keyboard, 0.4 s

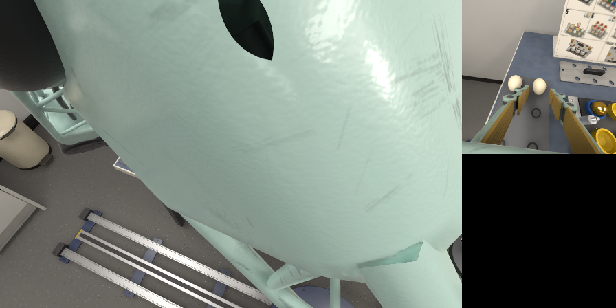R -192 618 474, 25 77 59, 92 -1 -39, 58. Base. Camera 680, 0 86 52, 100 0 0

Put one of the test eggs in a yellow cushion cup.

> d2 f7 w6
